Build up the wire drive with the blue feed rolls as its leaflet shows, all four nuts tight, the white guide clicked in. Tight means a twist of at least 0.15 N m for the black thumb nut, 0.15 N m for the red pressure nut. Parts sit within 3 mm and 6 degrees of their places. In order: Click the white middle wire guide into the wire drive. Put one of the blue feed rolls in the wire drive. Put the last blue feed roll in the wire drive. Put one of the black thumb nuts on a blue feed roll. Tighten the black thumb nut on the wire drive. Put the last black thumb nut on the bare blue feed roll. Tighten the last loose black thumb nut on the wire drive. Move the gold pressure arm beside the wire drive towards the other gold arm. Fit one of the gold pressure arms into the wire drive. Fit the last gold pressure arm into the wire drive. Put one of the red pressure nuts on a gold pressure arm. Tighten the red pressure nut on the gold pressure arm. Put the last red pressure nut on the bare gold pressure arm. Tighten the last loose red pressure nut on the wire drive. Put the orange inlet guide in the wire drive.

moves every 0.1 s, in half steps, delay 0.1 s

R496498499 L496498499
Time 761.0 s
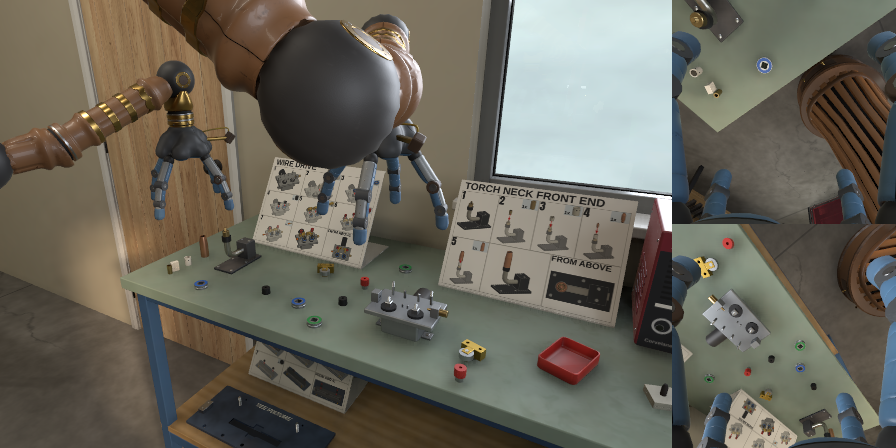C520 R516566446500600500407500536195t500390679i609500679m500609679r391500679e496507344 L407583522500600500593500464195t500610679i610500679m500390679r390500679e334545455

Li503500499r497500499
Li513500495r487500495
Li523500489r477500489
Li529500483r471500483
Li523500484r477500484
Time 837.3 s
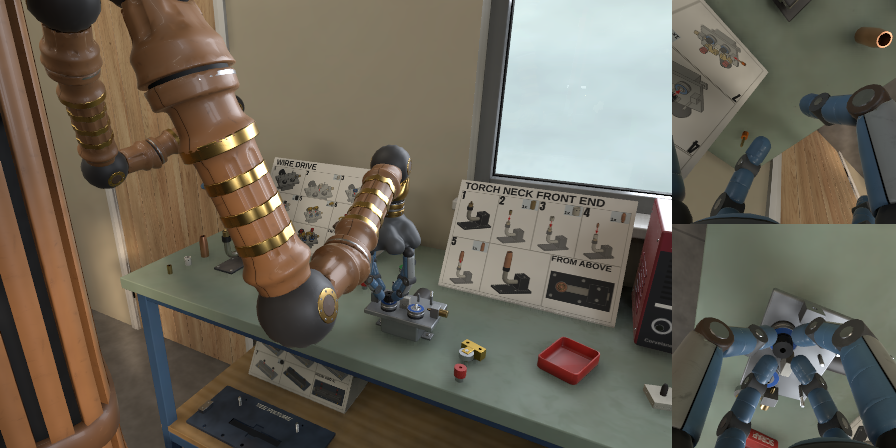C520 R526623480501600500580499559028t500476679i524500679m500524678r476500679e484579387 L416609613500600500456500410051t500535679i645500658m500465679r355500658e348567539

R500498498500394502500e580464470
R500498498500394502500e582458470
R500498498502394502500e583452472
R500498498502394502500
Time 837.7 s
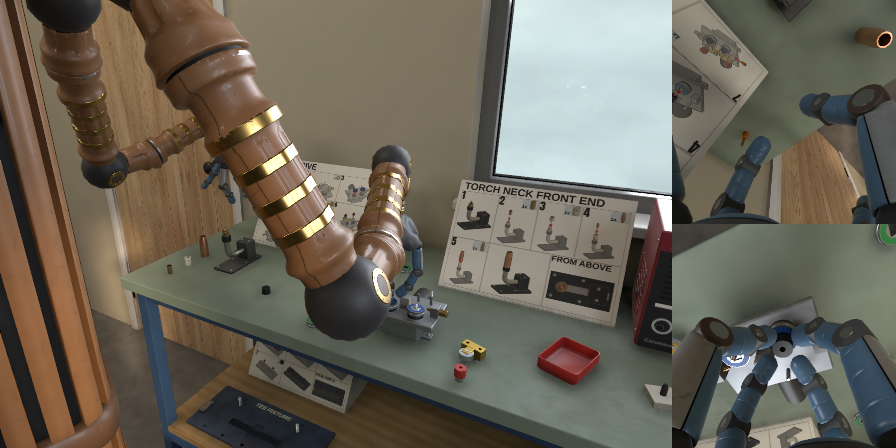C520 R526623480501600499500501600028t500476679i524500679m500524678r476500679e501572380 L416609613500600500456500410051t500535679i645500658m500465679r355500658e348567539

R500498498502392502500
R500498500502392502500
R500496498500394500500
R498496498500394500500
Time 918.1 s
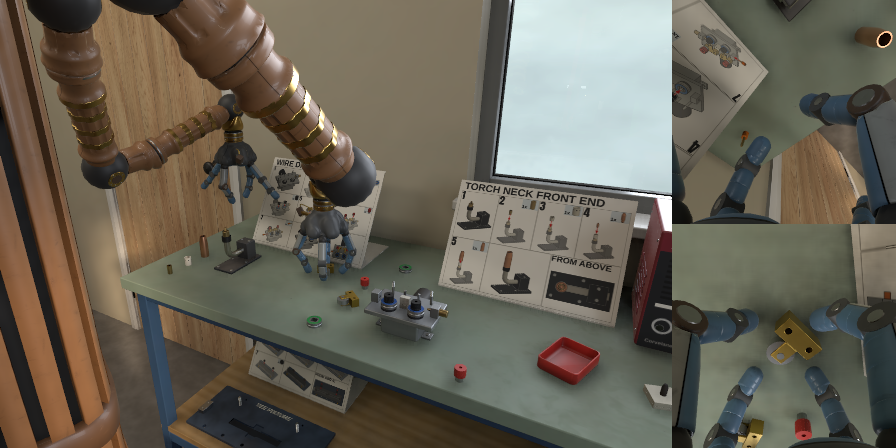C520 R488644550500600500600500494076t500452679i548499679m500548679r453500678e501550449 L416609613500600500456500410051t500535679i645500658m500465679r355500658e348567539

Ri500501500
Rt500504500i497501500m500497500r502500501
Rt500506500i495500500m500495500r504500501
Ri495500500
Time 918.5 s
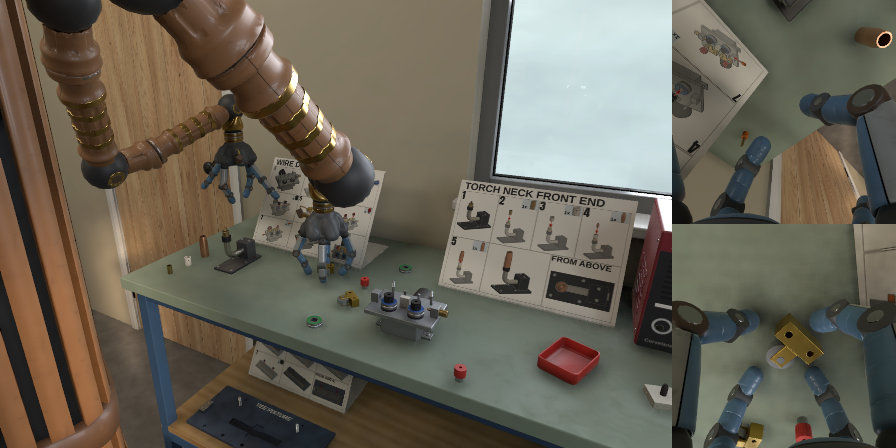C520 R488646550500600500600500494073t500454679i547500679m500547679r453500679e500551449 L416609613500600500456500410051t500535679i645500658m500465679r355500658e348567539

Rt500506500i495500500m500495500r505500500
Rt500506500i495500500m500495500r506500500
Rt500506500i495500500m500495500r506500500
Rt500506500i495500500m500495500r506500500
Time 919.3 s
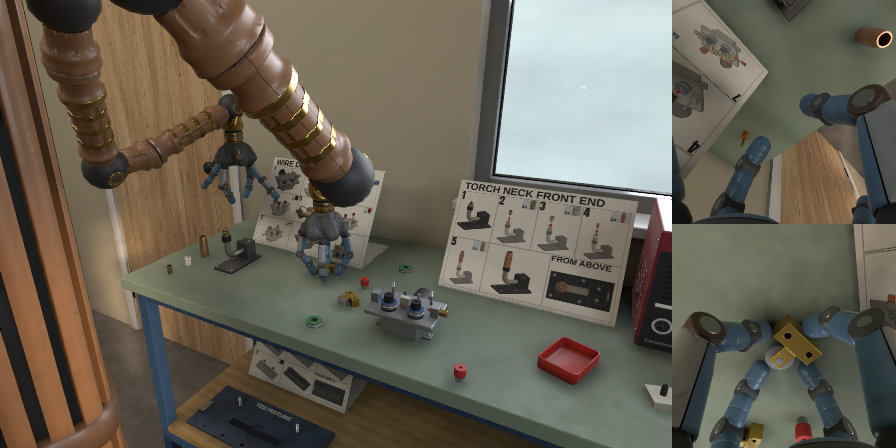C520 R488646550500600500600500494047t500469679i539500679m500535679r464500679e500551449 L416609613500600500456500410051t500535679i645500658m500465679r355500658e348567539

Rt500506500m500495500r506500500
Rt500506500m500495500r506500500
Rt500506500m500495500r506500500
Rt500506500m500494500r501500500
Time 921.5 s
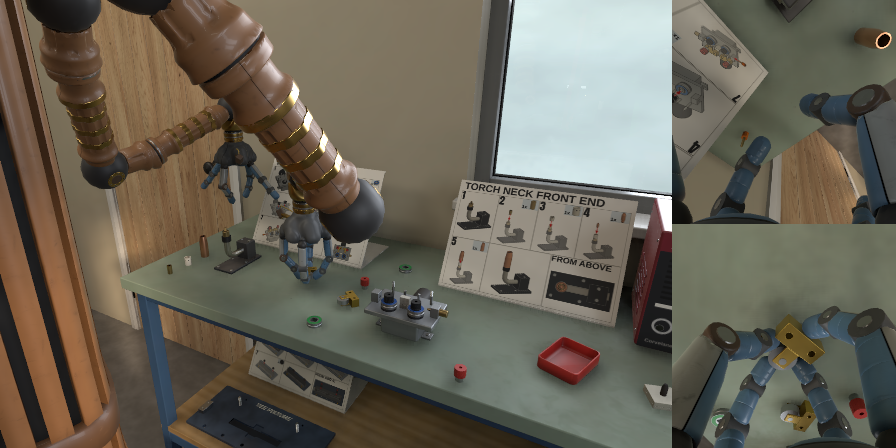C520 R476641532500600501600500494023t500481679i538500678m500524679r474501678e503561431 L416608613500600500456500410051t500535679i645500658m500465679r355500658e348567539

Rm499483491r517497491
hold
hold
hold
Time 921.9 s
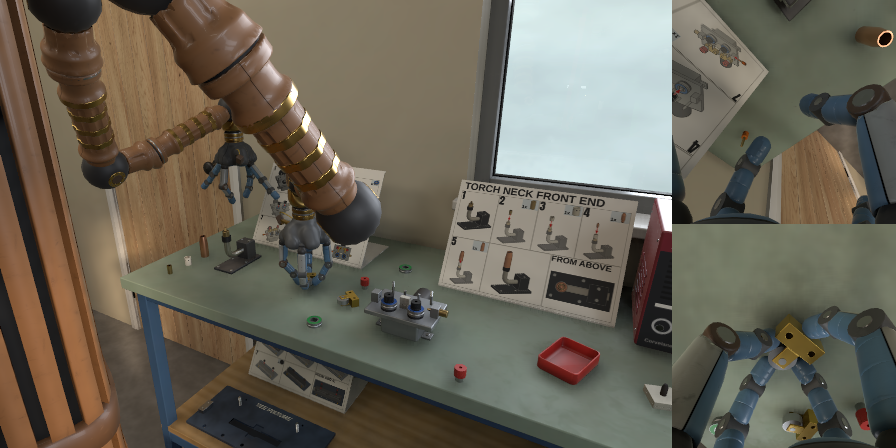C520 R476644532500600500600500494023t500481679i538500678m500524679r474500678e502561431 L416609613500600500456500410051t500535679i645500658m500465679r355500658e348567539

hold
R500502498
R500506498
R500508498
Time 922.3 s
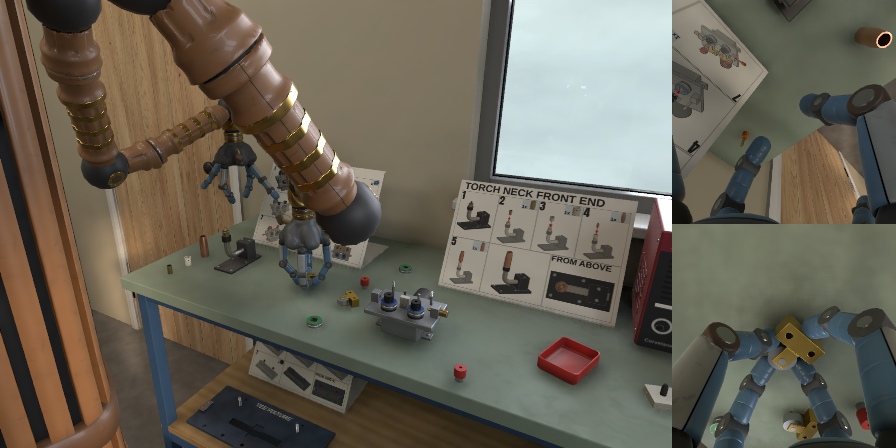C520 R476644532500600500600500494023t500481679i538500678m500524679r474500678e502561431 L416609613500600500456500410051t500535679i645500658m500465679r355500658e348567539

R500508498
R501510496
hold
R499498496
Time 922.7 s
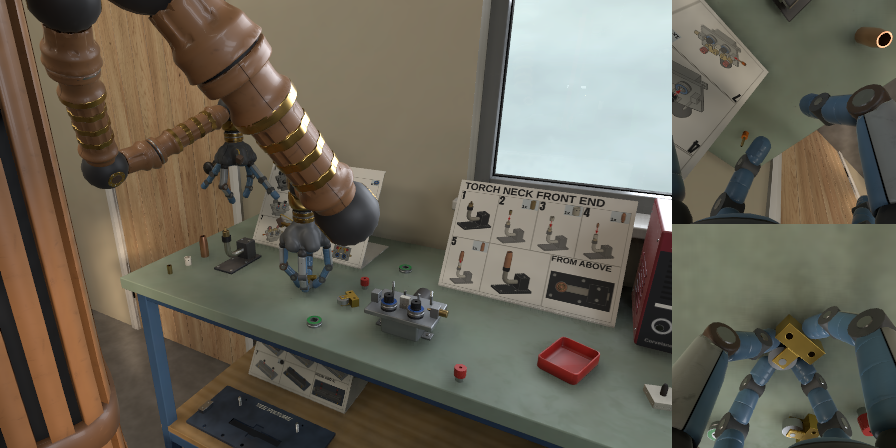C520 R476646532500600500600500494023t500481679i538501678m500524679r474500678e501561431 L416609613500600500456500410051t500535679i645500658m500465679r355500658e348567539

hold
R500498498i483498493r518496491
hold
hold
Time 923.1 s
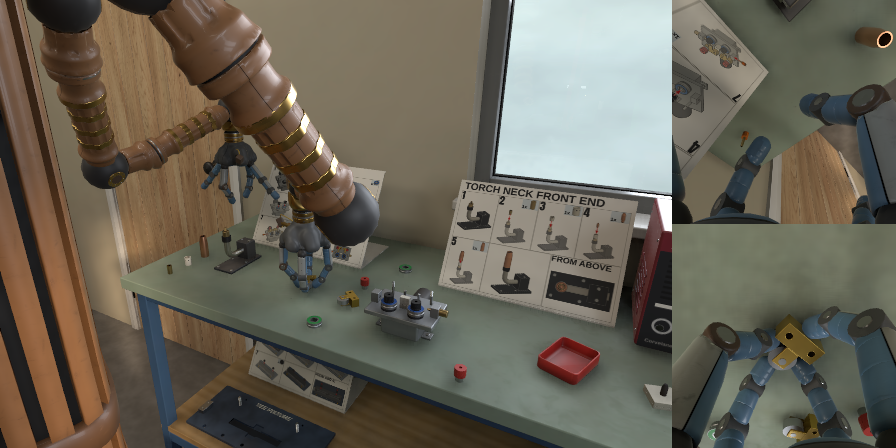C520 R476646532500600500600500494023t500481679i538500678m500524679r474500678e501562431 L416609613500600500456500410051t500535679i645500658m500465679r355500658e348567539

hold
Rt500506497i491499497m500492496r509498496
Rt500501500i499500500m500499500r501500500
Rt500499500i501500500m500501500r499500500
Rt500498500i502500500m500501500r499500500
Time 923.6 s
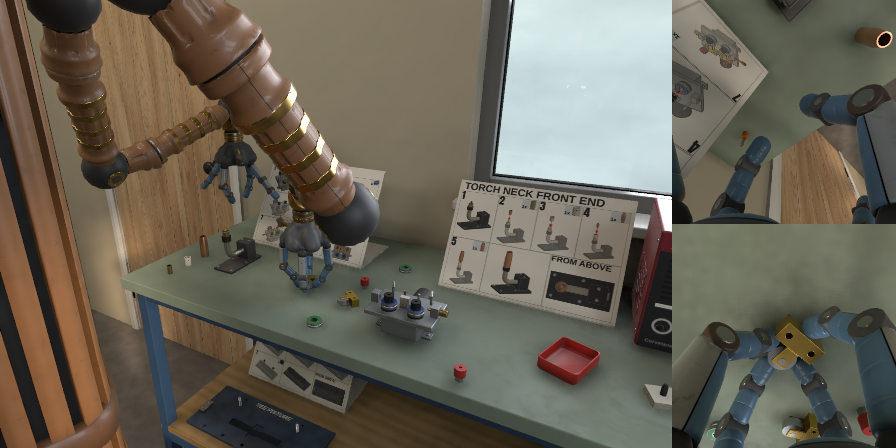C520 R476646532500600500600500494024t500480679i539500679m500524679r473500679e501562431 L416609613500600500456500410051t500535679i645500658m500465679r355500658e348567539

Rt500498499m500502499r498500499
Rt500497499i502500499m500502499r498500499
Rt500488500i508500500m500509500r491500500
Rt500482500i514500500m500514500r487500500
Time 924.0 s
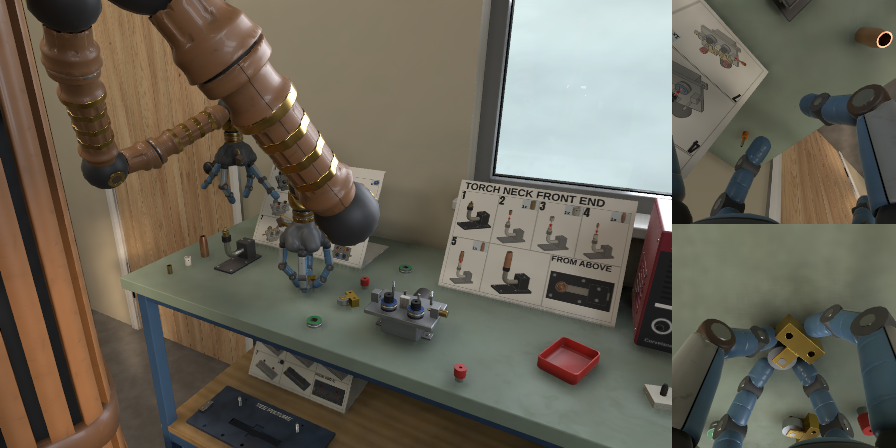C520 R476646532500600500600500494031t500477679i541500678m500527678r470500678e501562431 L416609613500600500456500410051t500535679i645500658m500465679r355500658e348567539

Rt500480500i518500500m500517500r483500500
Rt500485500i514500500m500515500r487500500
Ri507500500r493500500
Ri501500500
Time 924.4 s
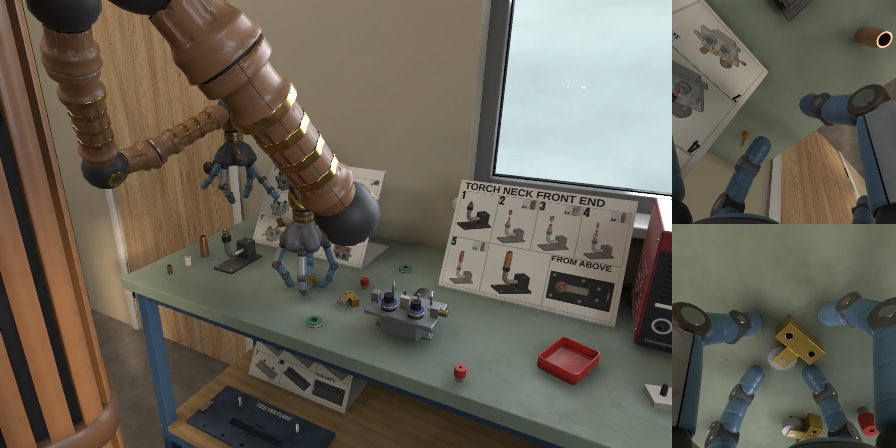C520 R476646532500600500600500494068t500456679i558500679m500543678r455500678e501562431 L416609613500600500456500410051t500535679i645500658m500465679r355500658e348567539

Ri497500500
Ri496500500
R500498498i495500500 L506498489500504500500t500498500i500500499m500503499r499500499
Ri495500500 L515496477502510498500t500495498i498500502m500508497r502500501
R503488496i495500500 L531498457502518498500t500499500i502500498m500501500r499500499
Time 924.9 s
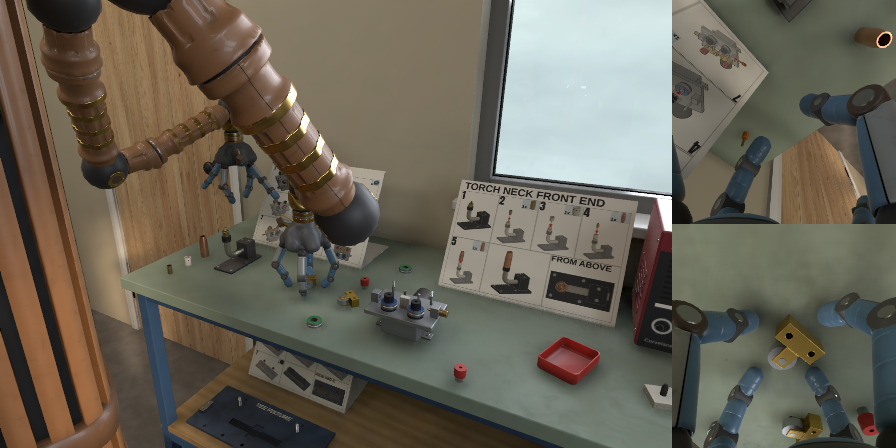C520 R476646532500600500600500494076t500453679i556500679m500548679r452500678e501562431 L416609613500600500455500411050t500535679i645500659m500465679r355500659e348567539

R503468496i496500500 L548504434500526498500r497500497
R511448484500496500500t500506500i496500500m500495500r504500500 L560510417500532500500r497500497e515516479
R526434463500486500500t500511500i492500501m500490501r510500501 L566516410502536500500r495500496e515514479
R543434440500478500500t500511500i489500501m500489501r511500501 L566520408502538500500e516514481
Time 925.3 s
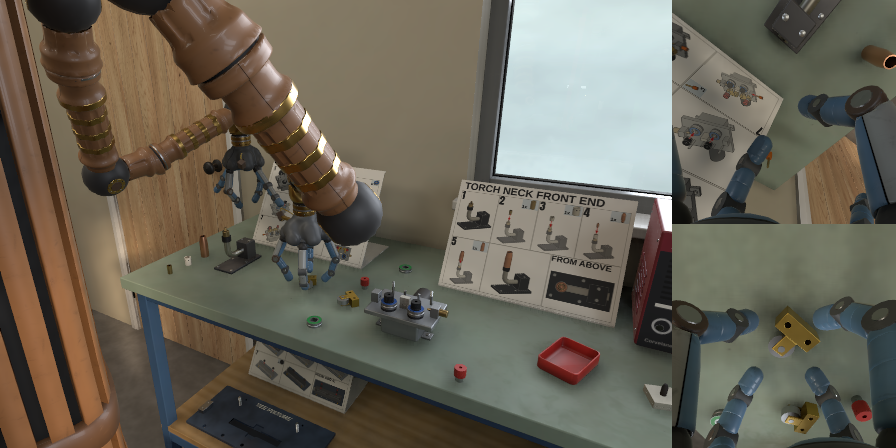C520 R477639531500600500600500495074t500454679i551500678m500547678r453500678e503561429 L426610600502600501439502421047t500533679i644500660m500467679r358500661e350570534

R557444422498470500500t500505500i488500500m500495500r506500500e553490431 L566522408500538500500e519512486
R565452411498464500500i496500499m500498499e557484424 L566524408498538502500r497500497e523510488
R570458408496462499500t500505499i495500498m500493498r506500498e556480420 L564524407498538502500e522508490
R573462407496462499500t500502500i498500500m500498500r502500500e554474419 L565522405498538500500e524506495
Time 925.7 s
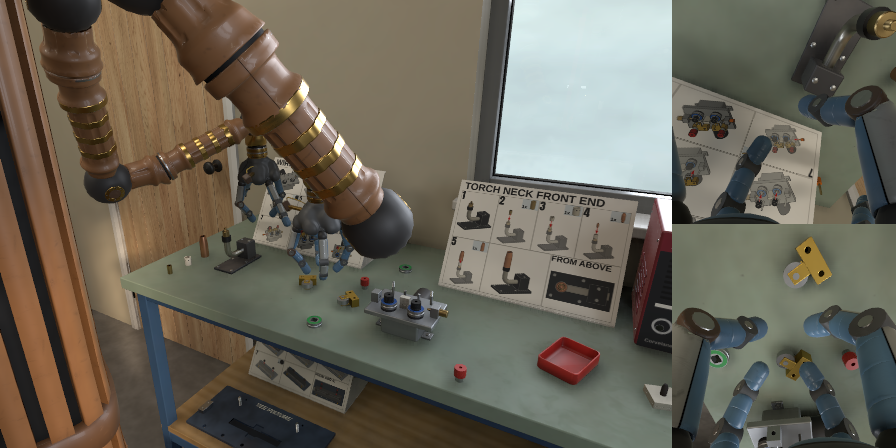C520 R489626516500600502599499517055t500464679i539500679m500538679r462500679e514560413 L441615580501600501419502442047t500533679i644500660m500467679r355500659e354574529

R571466406496460501500i496500500m500498500r502500500e554468415 L565522403498538500500r497500497e527504499
R573470405496460501500i497500501e552462415 L568522400500538500500
R575476405496460499500t500499500e551456413 L570520400500538500500
R577480406496458499500e547450412 L569520402498538500500
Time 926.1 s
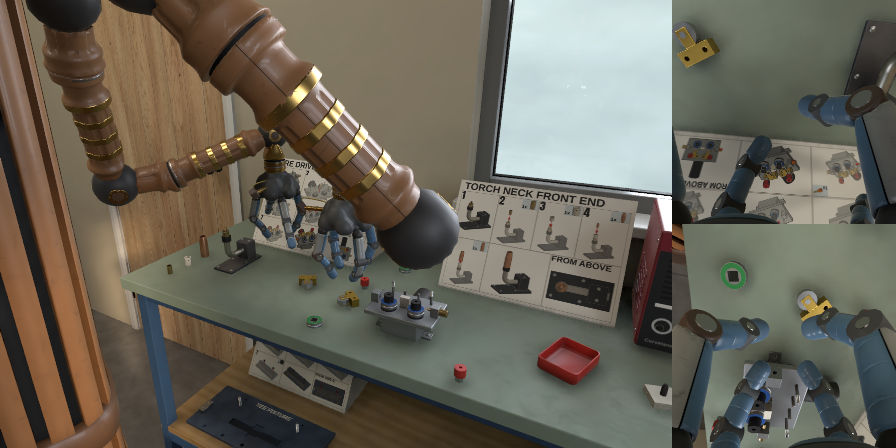C520 R505619496501600501589499546050t500466679i536500679m500535678r465500679e526554393 L456621559500600501405501468047t500533679i644500660m500467679r357500660e359575528

R581484406496456501500e543444413 L567524404498538500500
R584488409498456502500e539440412 L561534413498536500500
R585490407498456502500e533436411 L549550431498530500500
R585494405498454502500e526436414 L532554454498520498500
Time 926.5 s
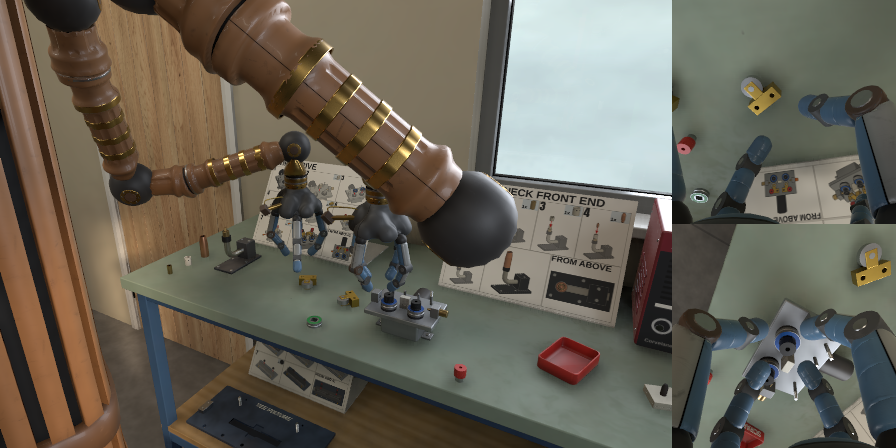C520 R523616476501600501569499572050t500465679i535500679m500535678r465500679e535542372 L471627539499600500400499497047t500533679i644500660m500467679r357500660e370575529

R583498407498454502500e519436418 L513546478
R580502410498454502500e514438425 L499530494
R581500413500456500500e508438430 L494514501
R581500413500456500500
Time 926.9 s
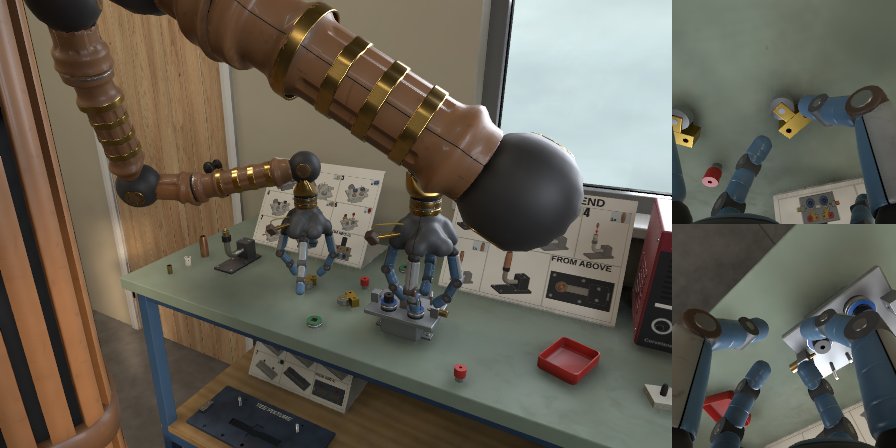C520 R541615456500600500539500592050t500465679i535500679m500535678r465500679e539528352 L476637532500600500400500506047t500533679i644500660m500467679r357500660e372576528

R580502410498454500500 L498498502
R580504408500454500500
R580504408500454500500
R580502408500454500500e498448459
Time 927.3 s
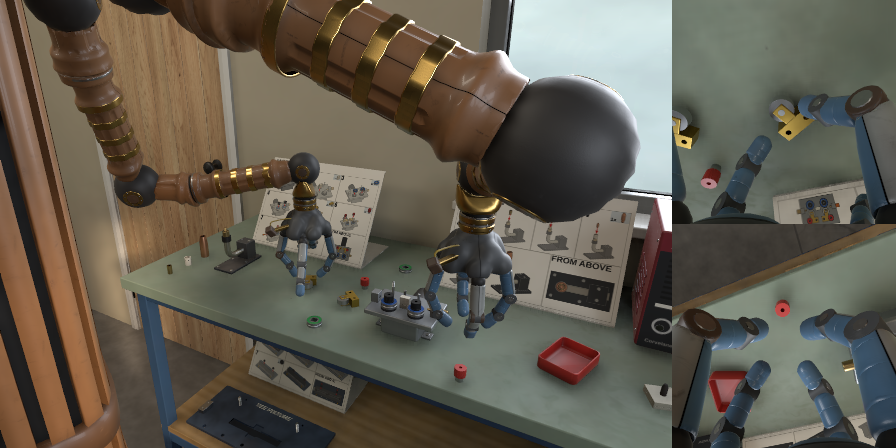C520 R560616436500600500505500600050t500465679i535500679m500535678r465500679e539515338 L476637532500600500400500506047t500533679i644500660m500467679r357500660e372576527

R580502408500454500500e499452467
R578502412500456500500e497462473
R572502419500458500500e498472479
R559500433500464498500e499480487
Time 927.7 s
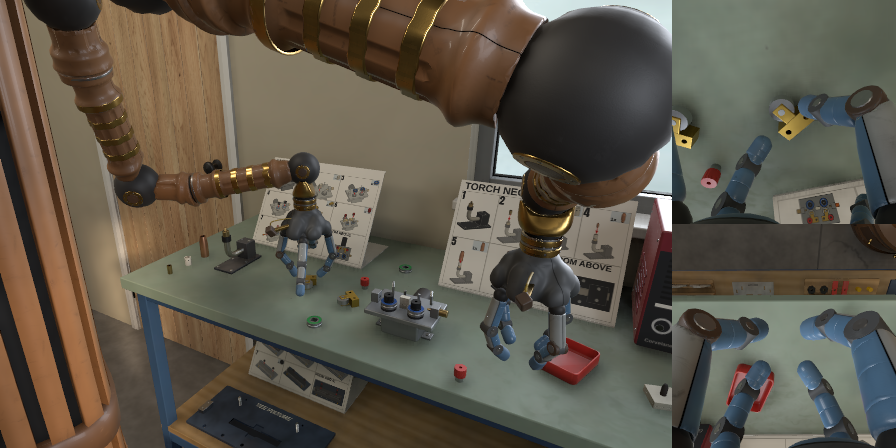C520 R578618416499600500470499595050t500465679i535500679m500535678r465500679e537505329 L476637532500600500400500506047t500533679i644500660m500467679r357500660e372576527

R541498451498476498500
R522498472498486498500
R506498489
hold
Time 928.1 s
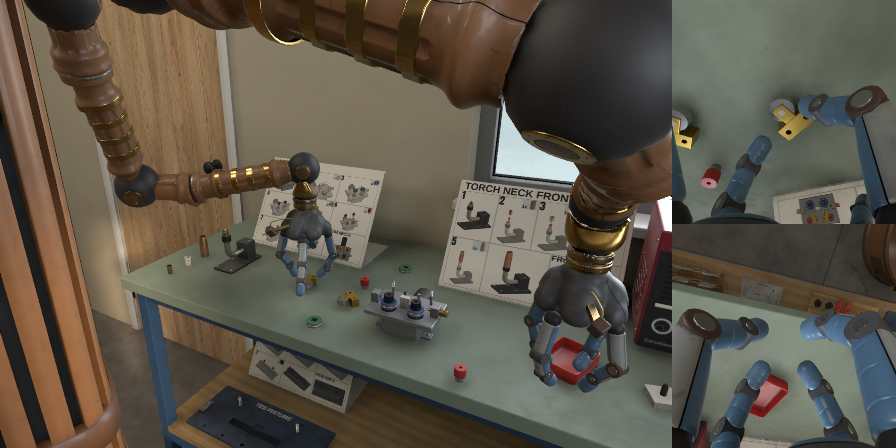C520 R589618404499600500452500587050t500465679i535500679m500535678r465500679e537502326 L476637532500600500400500506047t500533679i644500660m500467679r357500660e372576527

hold
hold
hold
hold
R495498503
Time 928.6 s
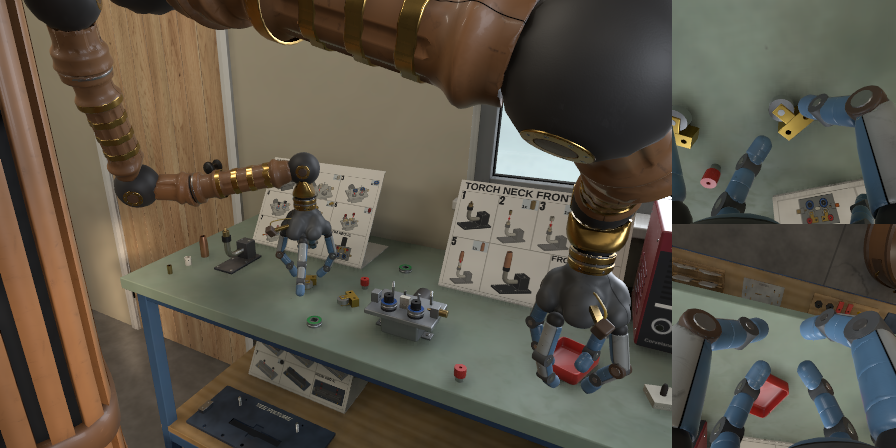C520 R589618404500600500451500587050t500465679i535500679m500535678r465500679e537501326 L476637532500600500400500506047t500533679i644500660m500467679r357500660e372576527

hold
hold
hold
L496508501500496500500
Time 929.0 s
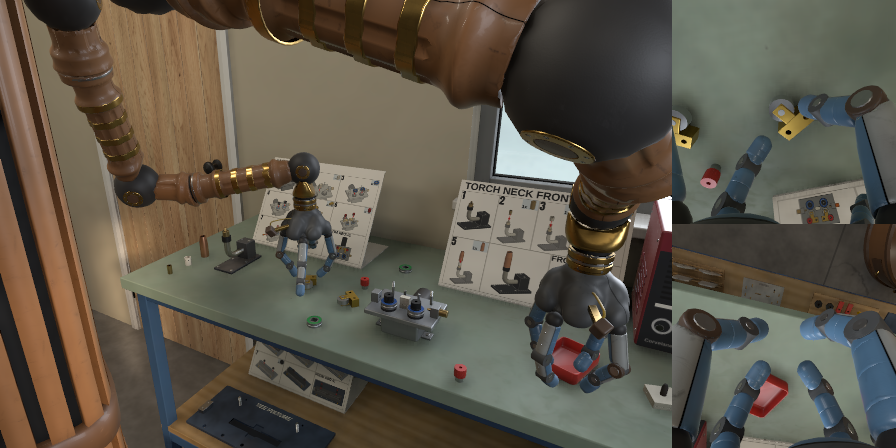C520 R589618404500600500451500587050t500465679i535500679m500535678r465500679e537502326 L476637532500600500400500506047t500533679i644500660m500467679r357500660e372576527

L496516501500492500500
L496522501
L498524502
L498524502
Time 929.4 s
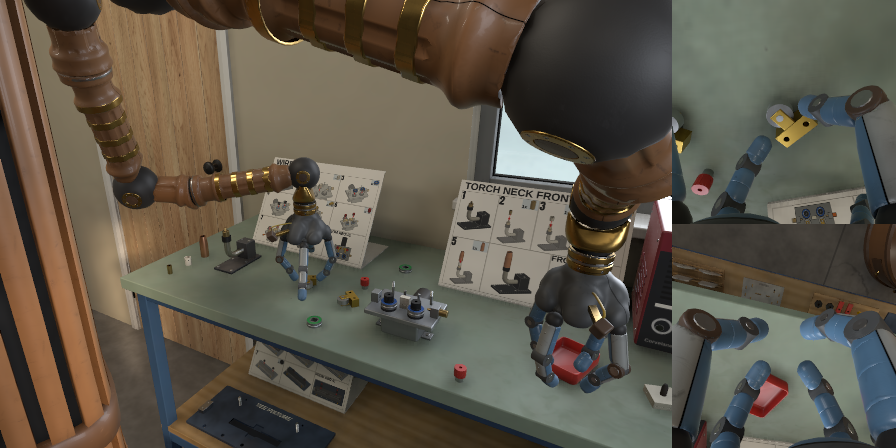C520 R589618404500600500451500587050t500465679i535500679m500535678r465500679e537502326 L476641532500600499400500502047t500533679i644500660m500467679r357500660e372576526

L498520500
L498512502
hold
hold
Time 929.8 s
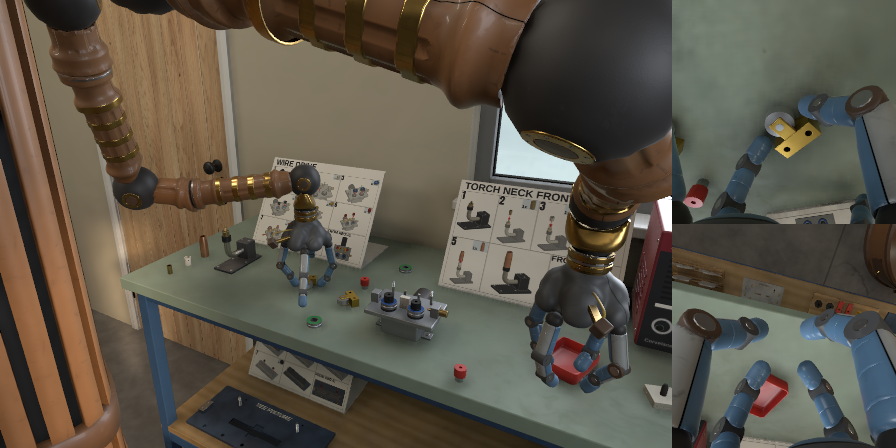C520 R589618404500600500451500587050t500465679i535500679m500535678r465500679e537502326 L476645533500600499400500502047t500533679i644500660m500467679r357500660e372577525

Lt500497500i502500498m500503500r497500497
L496498499t500495500m500505500
Lt500495500m500505500
Lt500495500m500505500r497500497
Lt500495500m500505500
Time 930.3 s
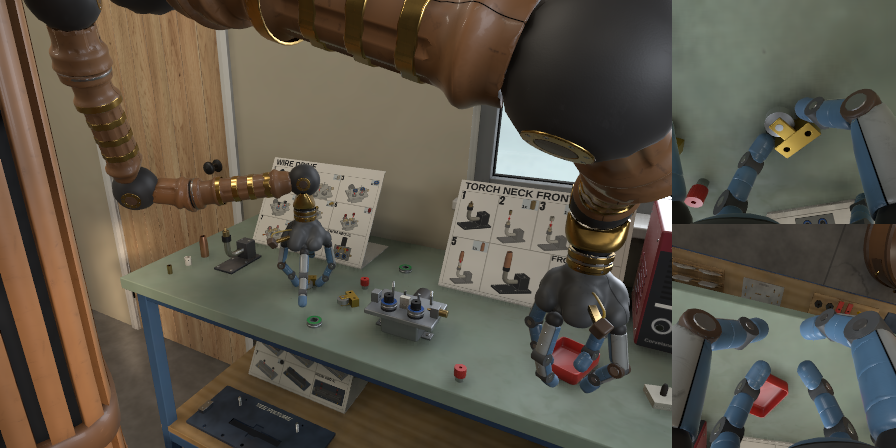C520 R589618404500600500451500587050t500465679i535500679m500535678r465500679e537502326 L476645532500600500400500502038t500529679i643500660m500471679r357500661e372577525

Lt500495500m500505500
Lt500495500m500506500
Lt500495500m500506500
Lt500495500m500506500
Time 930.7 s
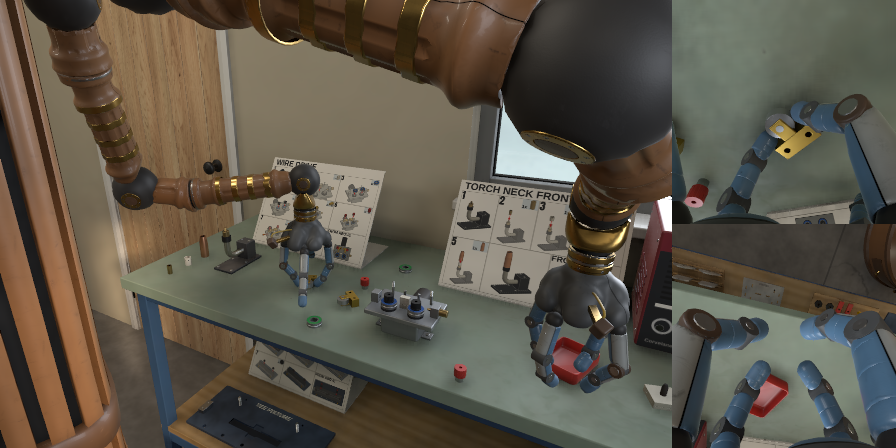C520 R589618404500600500451500587050t500465679i535500679m500535678r465500679e537502326 L476645532500600500400500502028t500524679i643500660m500476679r358500661e372577525

Lt500495497m500508496
Lt500486491i499500500m500521487r499500499
Lt500477485i496500503m500533477r503500503
Lt500475484i493500505m500536475r507500505
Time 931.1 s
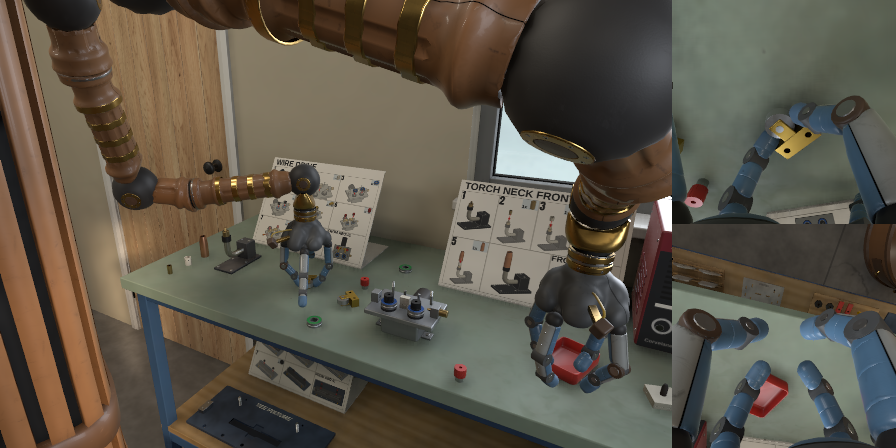C520 R589618404500600500451500587050t500465679i535500679m500535678r465500679e537502326 L476645533500600500400500502022t500521678i640500663m500479679r359500662e372577525

Lt500478486i494500504m500532478r508500506
Lt500484491i495500503m500524485r508500506
Lt500489495i498500502m500516491r508500505
Lr507500505
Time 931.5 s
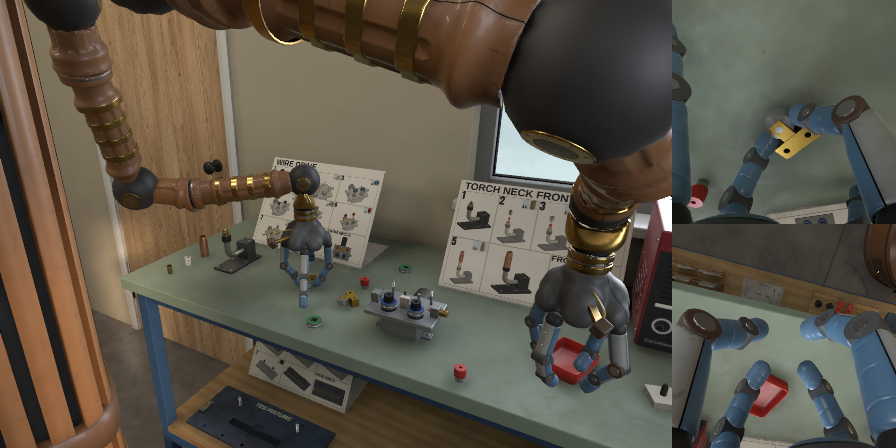C520 R589618404500600500451500587050t500465679i535500679m500535678r465500679e537502326 L476645532500600500400500502022t500521678i626500673m500480678r368500669e372577525

Lr504500502
Lr504500502
Li499500501r500500499
hold
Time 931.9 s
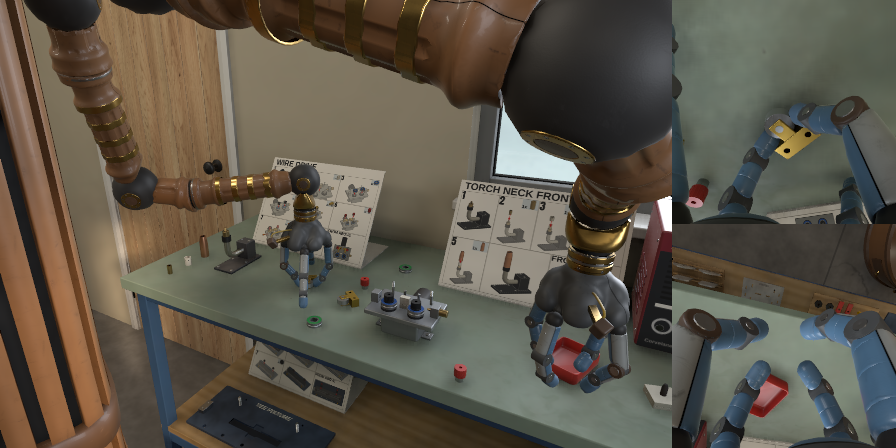C520 R589618404500600500451500587050t500465679i535500679m500535678r465500679e537502326 L476645532500600500400500502022t500521679i628500672m500479679r378500676e372577525

hold
Li501500499
hold
hold
Li498500501
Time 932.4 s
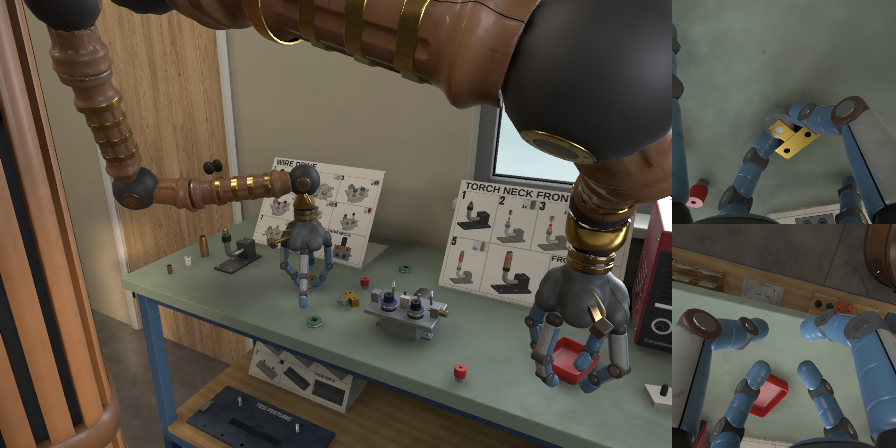C520 R589618404500600500451500587050t500465679i535500679m500535678r465500679e537502326 L476645532500600500400500502022t500521679i627500672m500479679r378500675e372577525

Li496500502
hold
Li496500502
Li496500502
hold
Li496500502
hold
L498496500
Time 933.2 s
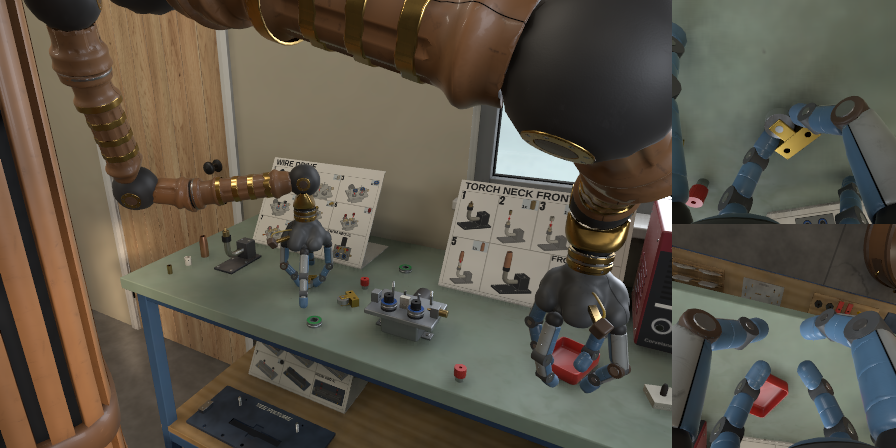C520 R589618404500600500451500587050t500465679i535500679m500535678r465500679e537502326 L476645532500600500400500502022t500521679i620500676m500479679r378500675e372577525

L498480498
L504462493i498500501
L523452476500506500500
L545448458500514500500t500487493m500518490
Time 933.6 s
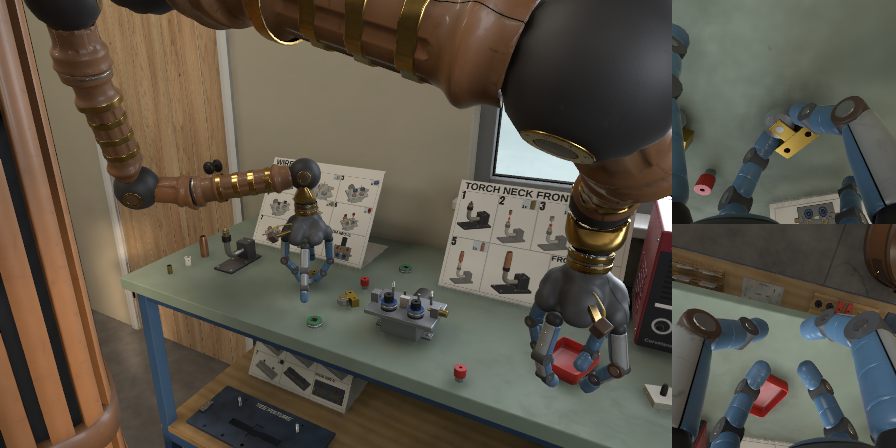C520 R589618404500600500451500587050t500465679i535500679m500535678r465500679e537502326 L477641532500600500400500502022t500521679i619500676m500479679r378500675e372576526

L559454451500516500500t500484491i499500500m500522487e570486527
L561464451500516500500t500482489m500525484e575470552
L561466451500518498500t500479487i499500500m500530481e580450576
L566460448500518498500t500477486i499500500m500533478e589446561
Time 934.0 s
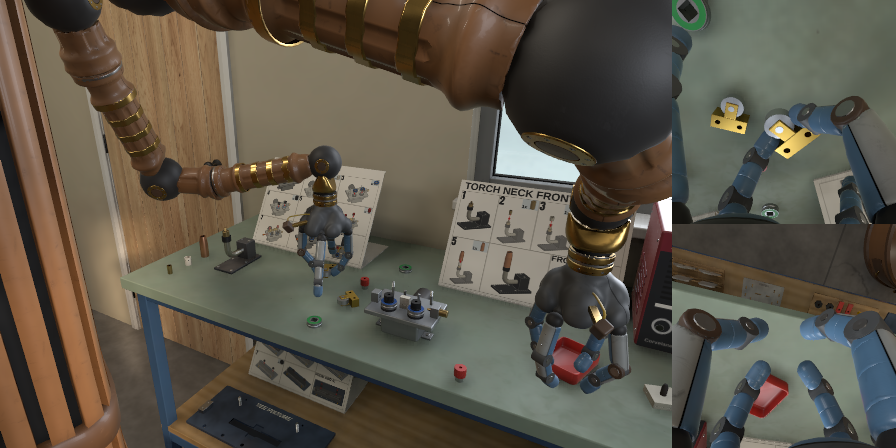C520 R589618404500600500451500587050t500465679i535500679m500535678r465500679e537502326 L489631522499600500401499513022t500521678i617500677m500479678r378500675e386573532

L569458443498518498500t500476485m500535476e596456530
L575456436498520498500
R496498499 L579454433498522498500
L582456431498524498500
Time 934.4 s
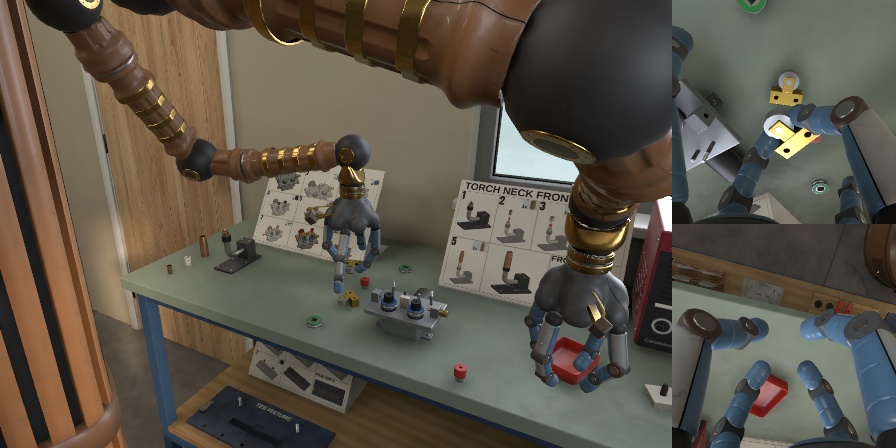C520 R589618405500600500451500587050t500465679i535500679m500535678r465500679e537502326 L505623509499600501404499527021t500520678i615500677m500480678r378500675e407563541

L583460434498524498500
L581478437498522498500e599452478
L572498439498520498500e586458471
L547516461499512496500e552476474
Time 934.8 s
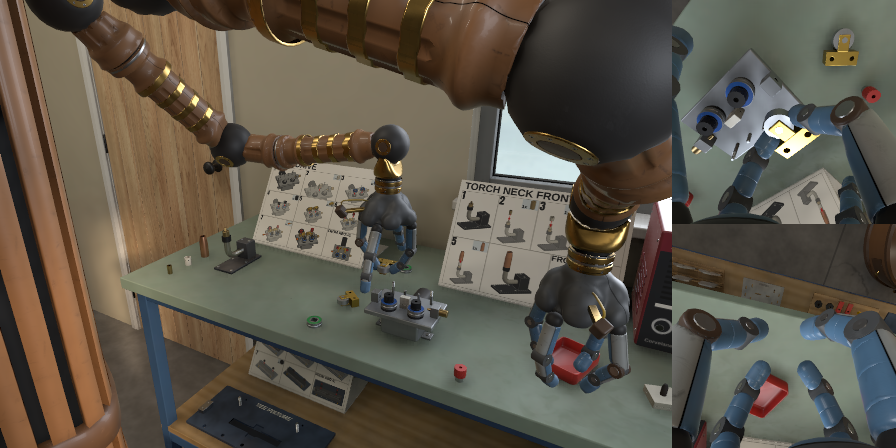C520 R589618404500600500451500587050t500465679i535500679m500535678r465500679e537502326 L526615492498600500411499546021t500520678i616500677m500480678r378500675e430553537

L517528485499506496500e520496484
L500522500
L495508503
hold
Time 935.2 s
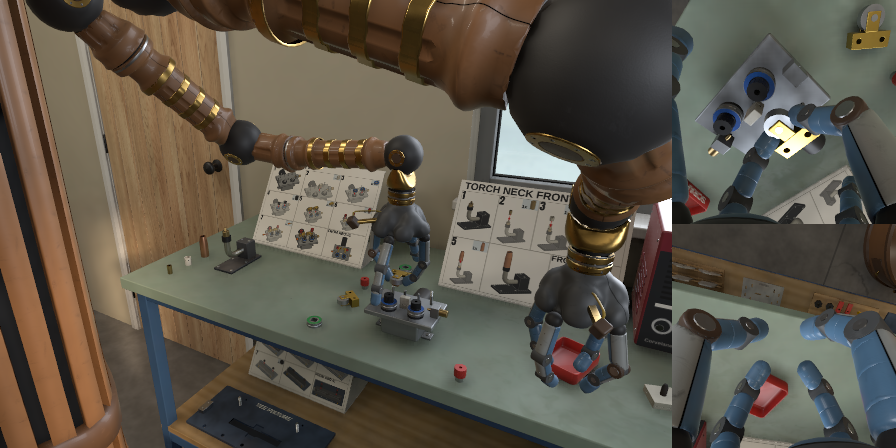C520 R588618404500600500451500587050t500465679i535500679m500535678r465500679e537502326 L531620488500600500413500550021t500520678i616500677m500480678r378500675e437550533

hold
hold
L494502499505500497500
L492504498507500495500
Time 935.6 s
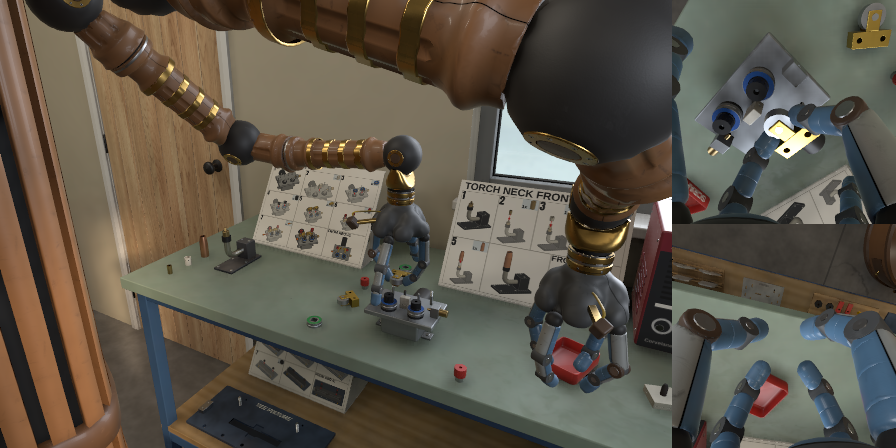C520 R589618404500600500451500587050t500465679i535500679m500535678r465500679e537502326 L531620489500600500413500550021t500520678i616500677m500480678r378500675e436551533

L492506498507500495500
L496506501
L496508501
L496510499
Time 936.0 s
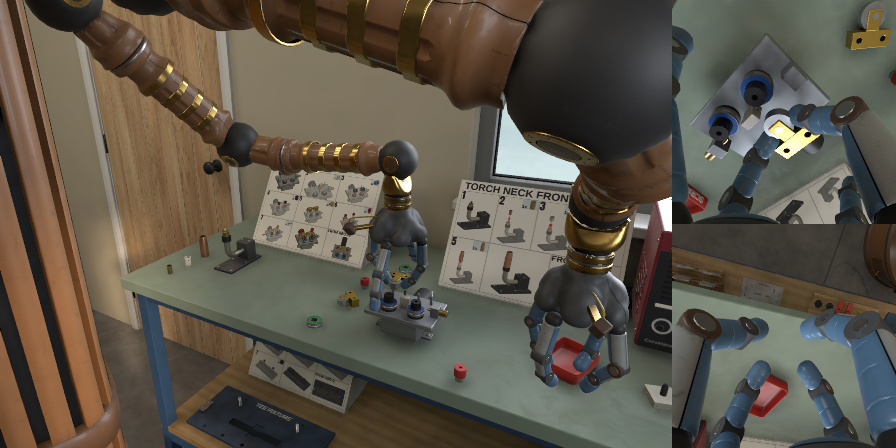C520 R588618404500600500451500587050t500465679i535500679m500535678r465500679e537502326 L531622488503600504413500550020t500520678i616500677m500480678r378500675e435552533

L498510500
L498508500
L496508499
L496508499
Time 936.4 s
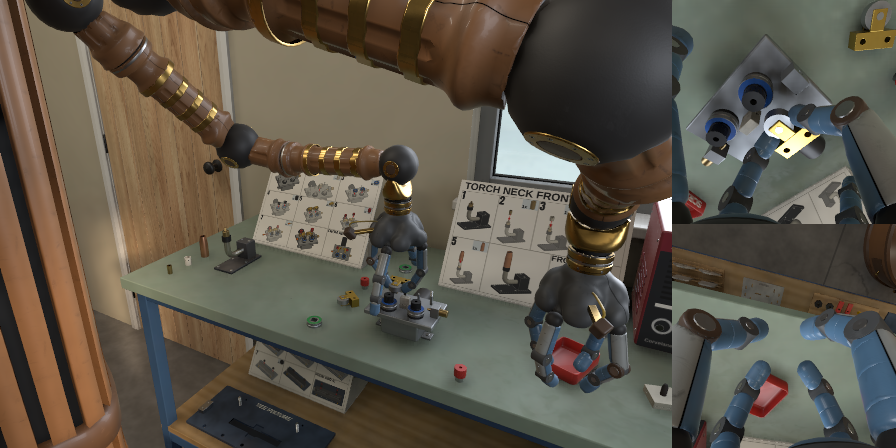C520 R589618404500600500451500587050t500465679i535500679m500535678r465500679e537502326 L531625488503600504413500550020t500520678i616500677m500480678r378500675e435552532

L496508499
L496510499
L496510499
L496510499502500498500
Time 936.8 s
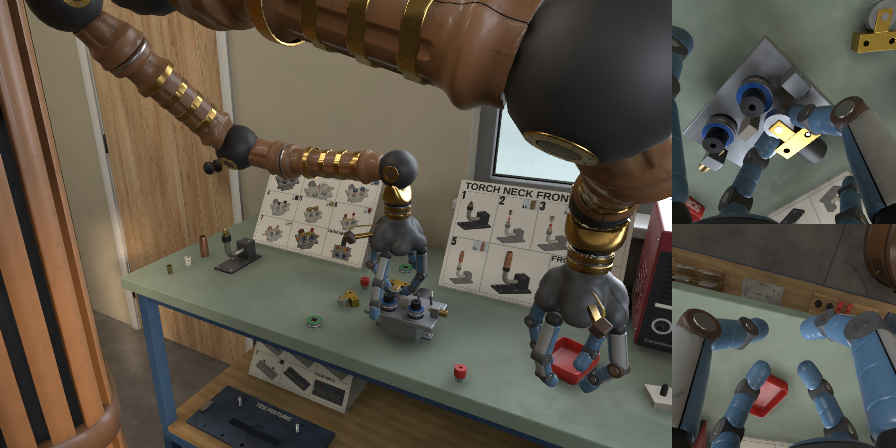C520 R589618404500600500451500587050t500465679i535500679m500535678r465500679e537502326 L531627488503600504413500550020t500520678i616500677m500480678r378500675e435553531

L496508499
L496508499500500500500
L496508497
L496508497
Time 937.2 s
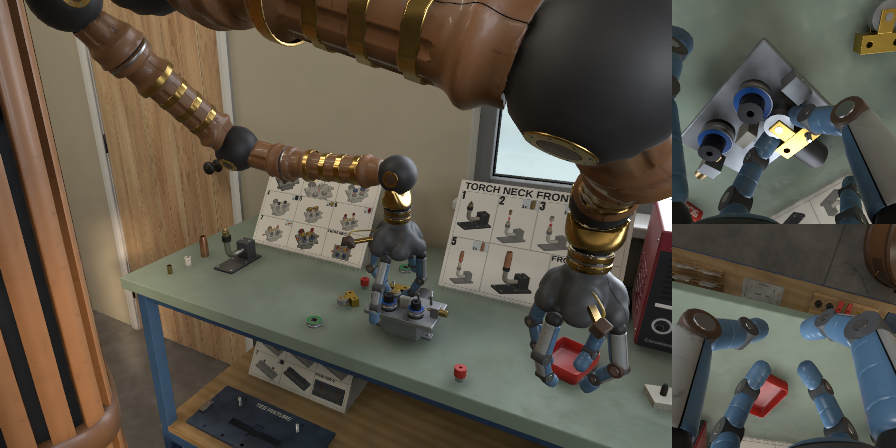C520 R589618404500600500451500587050t500465679i535500679m500535678r465500679e537502326 L531629488503600505413500550020t500520678i616500677m499480678r378500675e435553531

L496508499
L496494499
hold
hold
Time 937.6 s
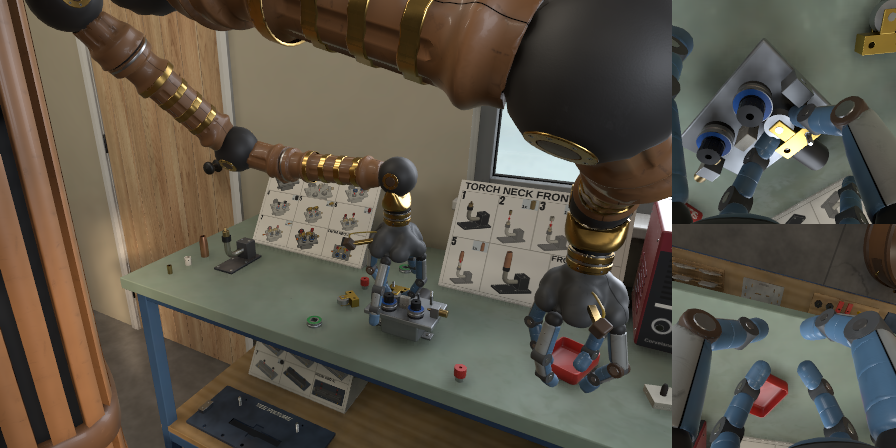C520 R589618404500600500451500587050t500465679i535500679m500535678r465500679e537502326 L531630488503600505413500550020t500520678i616500677m499480678r378500675e435554530

hold
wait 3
L494496499
L494498499498502500500
L494498499
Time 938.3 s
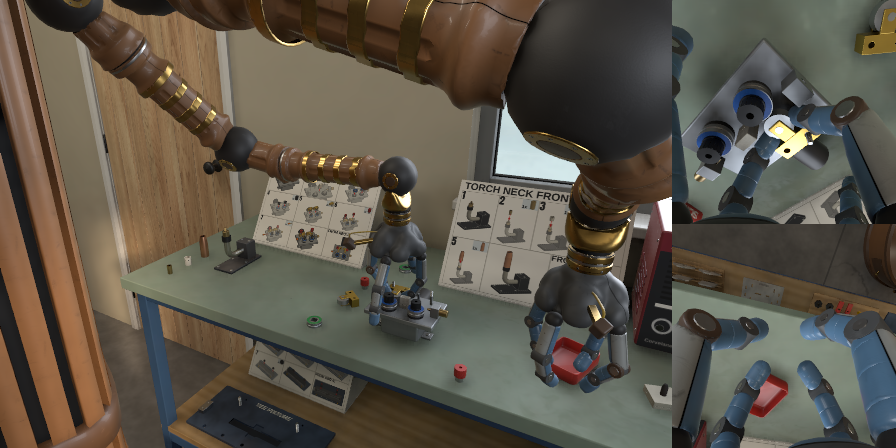C520 R589618404500600500451500587050t500465679i535500679m500535678r465500679e537502326 L530630488503600505413500550020t500520678i616500677m499480678r378500675e434554530

Lm502535476
hold
L494500499500502500500
L494502499
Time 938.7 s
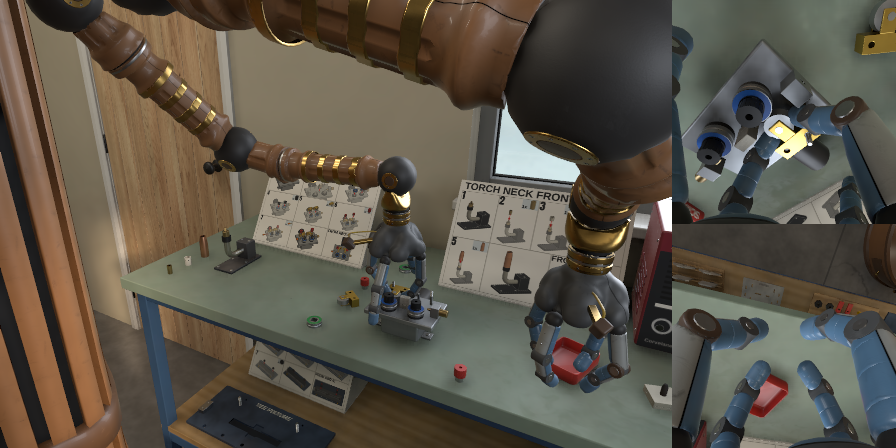C520 R589618404500600500451500587050t500465679i535500679m500535678r465500679e537502326 L530630488503600504414500551020t500520678i616500677m499480678r378500675e434554531

L495504497
hold
L496498499
hold
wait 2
